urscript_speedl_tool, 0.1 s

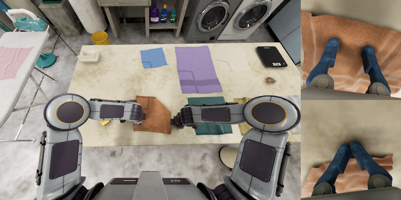R 157 647 88, 0 100 0, -1 0 -100, 0. L -70 644 118, 0 100 0, 0 0 100, 36. Base. Head 0 69. Camera 1480, 0 93 36, 100 0 0

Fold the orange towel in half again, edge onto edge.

speedl(in_tool([0.010, 0.005, -0.072, 0.00, 0.00, 0.00]), a=5) # right
rq_move(149) # right
speedl(in_tool([0.000, 0.000, 0.000, 0.00, 0.00, 0.00]), a=5) # left
rq_move(126) # left
set_base([0.000, 0.000, 0.00])
set_head([0.00, 0.00])
